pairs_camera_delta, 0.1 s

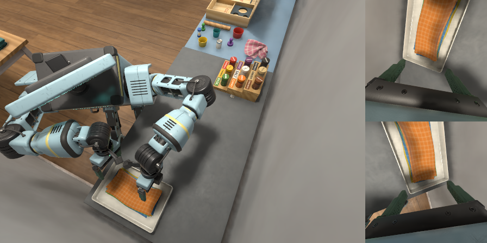R -310 193 762, -10 70 71, -41 62 -67, 101. L -128 262 721, -10 70 71, 41 -62 67, 101. Base. Camera 927, -4 -45 -89

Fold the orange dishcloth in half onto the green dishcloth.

R: position x=-3 y=-6 z=-20 rotation rx=+2.5 ry=+0.6 rz=-0.6 grip=+9 | L: position x=-3 y=-6 z=-22 rotation rx=+2.5 ry=+1.0 rz=-0.7 grip=+9
